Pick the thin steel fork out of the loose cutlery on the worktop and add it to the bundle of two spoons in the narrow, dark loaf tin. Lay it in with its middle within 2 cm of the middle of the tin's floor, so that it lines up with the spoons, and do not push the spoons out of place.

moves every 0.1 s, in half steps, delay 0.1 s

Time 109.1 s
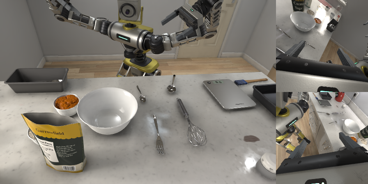C538 R420562493577555468493457410110e375582562 L534561437419552473456478587110e603579503

hold
L500502498
L503508494502498500500
L508520485506494497500e503510490
L513534474509490495500e506518481
L518546464513486492500e505520475
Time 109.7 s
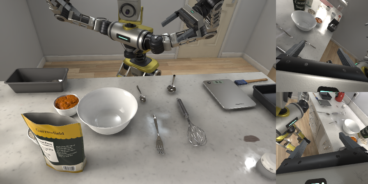C538 R420562493577555468493457410110e375582562 L535564436420553472454476586110e603580502

L521558455515480492500e506528471
L520568449517478490500e506534465
L517578443519476488500e503536457
L514584438520472485500e500540452
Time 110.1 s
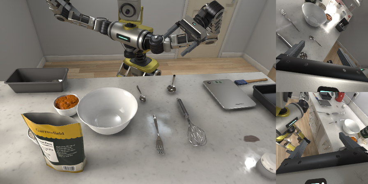C538 R420562493577555468493457410110e375582562 L540576426428561468442470576110e604586495

L512586434518470482500e496536448
L508586433516468480500e491536445
L500582434511466478500e487538441
L494576432505466479500e480534438
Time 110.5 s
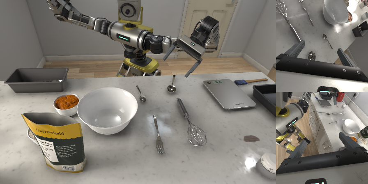C538 R420562493577555468493457410110e375582562 L542595411444574463423469556110e603595483

L488564433502466480500e476528438
L482550434495466478500e472526437
L476536436489466479500e466520438
L473520441484468482500e465514442
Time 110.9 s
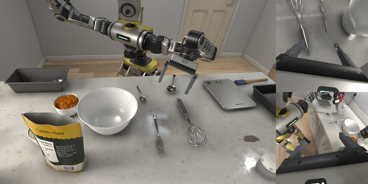C538 R420562493577555468493457410110e375582562 L540610397467582453407482533110e598601469

L469506445480470486500
L466494450476474489500
L465484458473476491500e463502458
Re500498502 L465476464473480493500e468496466
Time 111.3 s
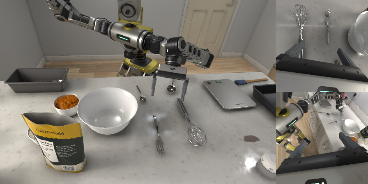C538 R420562493577555468493457410110e375582562 L533612384489577437401496512110e589604457

L466474472473484495500e468492472
L469472478476488499500
L474476485482492500500
L483482490486494500500
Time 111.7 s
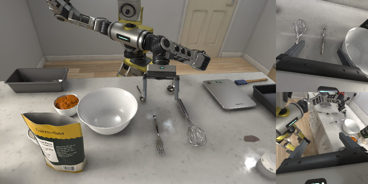C538 R420562493577555468493457410110e375582562 L525606378500563422400500499110e583603450

L489490495492496499500
L496496499
L500498498498500500500
hold
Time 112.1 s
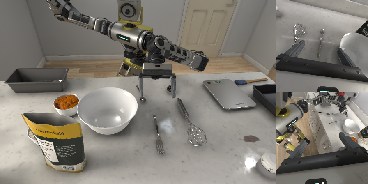C538 R420562493577555468493457410110e375582562 L522604376503558419400500496110e580603448

hold
L500522480508500499460
L499546458516500500460
L498558450524500501460
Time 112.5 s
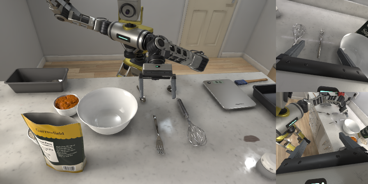C538 R420562493577555468493457410110e375582562 L523605374503559419400500496106e580603448

L498560452532500502460
L497558456536500502500e459492475
L497556462534500502500e456494473
L501550472522498501500e470504484
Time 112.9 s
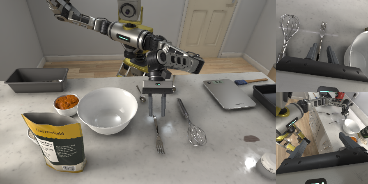C538 R420562493577555468493457410110e375582562 L522619363503576436400500496035e572603442

L502550480510500501500
L501532488
L500516496500500500500
L500506498
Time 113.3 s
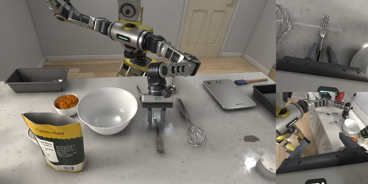C538 R420562493577555468493457410110e375582562 L522629359502583444400500496035e568604440

hold
hold
L500500502500500500472
hold
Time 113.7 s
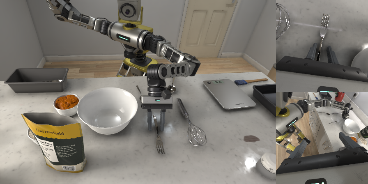C538 R420562493577555468493457410110e375582562 L522629358502583444400500496035e567604440

L500500500
hold
hold
hold
L500476500
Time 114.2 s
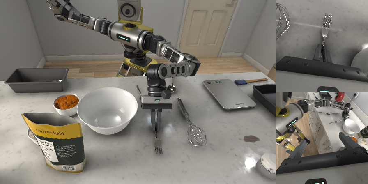C538 R420562493577555468493457410110e375582562 L522629358502583444400500496008e568604440

L500448500
L498418502
L494400503498502500500
L479394509492508499500
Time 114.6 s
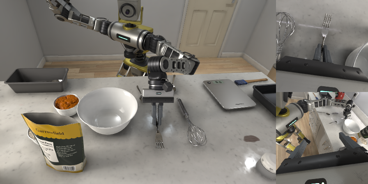C538 R420562493577555468493457410110e375582562 L522619358502583444400500496008e565601439

L464400517488514499500
L447416525484522500500
L433434532480528500500
L422454538480532502500
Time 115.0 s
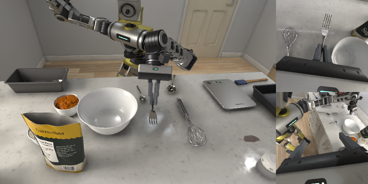C538 R420562493577555468493457410110e375582562 L514597362496578438400500506008e560595437

L416468541480532504500
L413480543481532506500e504502501
L407486546483534506500e500500500
L403492546489534505500
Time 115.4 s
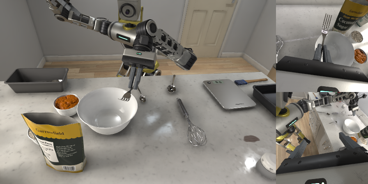C538 R420562493577555468493457410110e375582562 L496589371477567429405500531008e560594437

L397500549494536503500
L395504549496538502500
L393506551498538502500
L395508551500538502500
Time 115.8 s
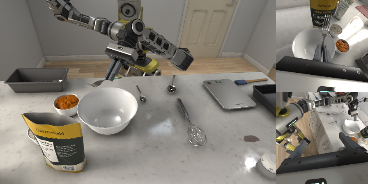C538 R420562493577555468493457410110e375582562 L473589382457562434417500555008e554595435

L395510551500538500500
L395512549500538500500
L397514549500538500500
L399514551503536496500
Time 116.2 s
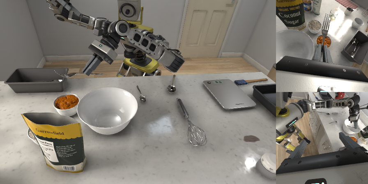C538 R420562493577555468493457410110e375582562 L450591393440562450436500577008e543595433

L401514548505536491500e426484501
L403514548506534487500e418482508
L409514546506532485500
L409518546506534483500
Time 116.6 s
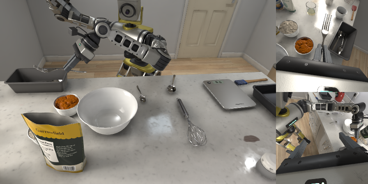C538 R420562493577555468493457410110e375582562 L427594404433568470460500592008e526593433

L409518546504534483500
L407520546504530485500
L409524544502526486500
L420528538501518490500
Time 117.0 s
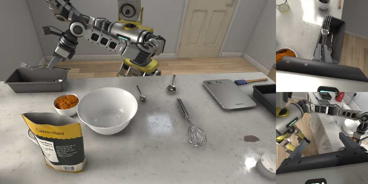C538 R420562493577555468493457410110e375582562 L407598414437577490484500599008e502589440

L435528532500510496500
L456526520
L473522511
L486514504
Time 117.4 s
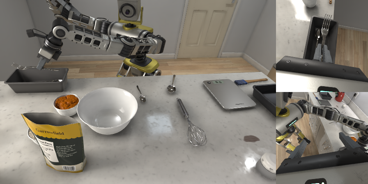C538 R420562493577555468493457410110e375582562 L392605421440580496494500600008e486588452

L492506501
hold
L500500500
hold
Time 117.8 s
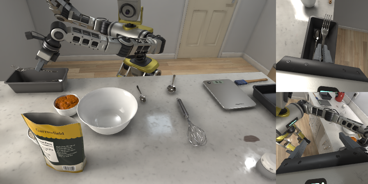C538 R420562493577555468493457410110e375582562 L390607422440580496494500600008e484588453

hold
hold
L504518500500506498500
L508538497500512498500
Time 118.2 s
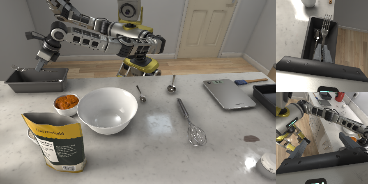C538 R420562493577555468493457410110e375582562 L390607422440580496494500600008e484588453

L506554497500518498500
L502562500501522496500
L500556502
L500546502500504500500
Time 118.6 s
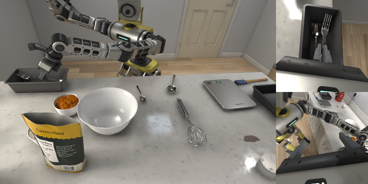C538 R420562493577555468493457410110e375582562 L391619422442582505508500600008e485594451

L502532500
L500522500
L500512500
L502508500
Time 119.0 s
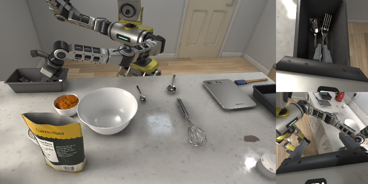C538 R420562493577555468493457410110e375582562 L391626422442581505508500600008e487599448

hold
hold
hold
L498500500500500500506
hold
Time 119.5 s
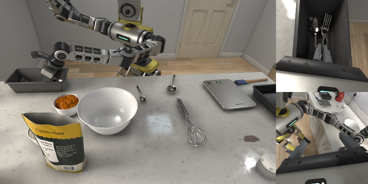C538 R420562493577555468493457410110e375582562 L391627422442581505508500600008e487600448

hold
hold
L500492500
L502480500
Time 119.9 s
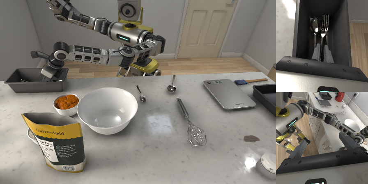C538 R420562493577555468493457410110e375582562 L391627422442581505508500600014e487600448

L502462500
L504444501
L507428505501498506540
L513420506500494516500
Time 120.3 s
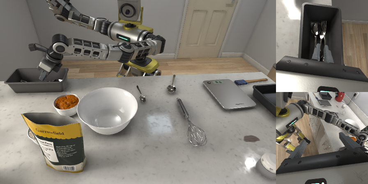C538 R420562493577555468493457410110e375582562 L392616422442581505508500600016e485595450

L519418508499488522540
L524420511501488524539
L530426516501488526539
L537434520501488528500
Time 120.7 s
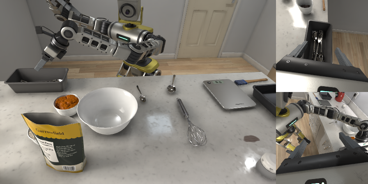C538 R420562493577555468493457410110e375582562 L396598425429570499500501600107e496592443

L537448522501490522500
L533462520500494514500
L522476515
R500500500 L509490505
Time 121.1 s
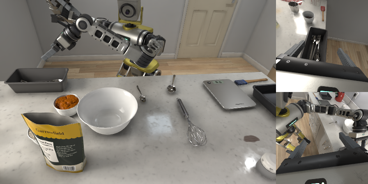C538 R420562493577555468493457410110e375582562 L404588429419559494493500600110e509593437

L500498502
hold
hold
hold
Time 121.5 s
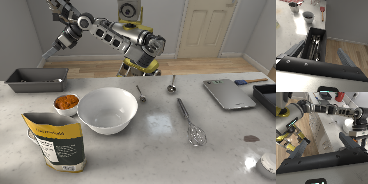C538 R420562493577555468493457410110e375582562 L405587429419559494493500600110e510592436

hold
hold
hold
hold
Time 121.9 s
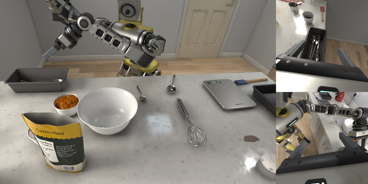C538 R420562493577555468493457410110e375582562 L405587429419559494493500600110e510592436

hold
hold
hold
hold
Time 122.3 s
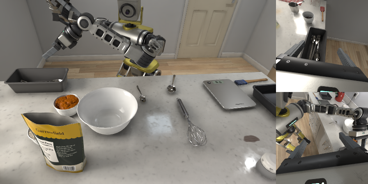C538 R420562493577555468493457410110e375582562 L405587429419559494493500600110e510592436

done
